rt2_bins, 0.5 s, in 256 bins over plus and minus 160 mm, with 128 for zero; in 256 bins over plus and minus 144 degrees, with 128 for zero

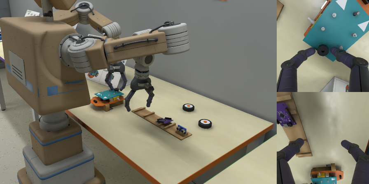R 299 -236 105, 2 14 -99, -98 17 0, 80, tips 0 -49 146, 0 48 147. L 375 47 84, 0 0 -100, -67 74 0, 32, tips 0 24 146, 0 -24 147. Base. Camera -373 -1062 613, 58 72 -38, 78 -63 1

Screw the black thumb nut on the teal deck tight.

0 128 128 128 128 128 128 93 128 128 128 128 128 128 127 128 127 128 128 128 193 128 128 128 128 129 128 128 128 128
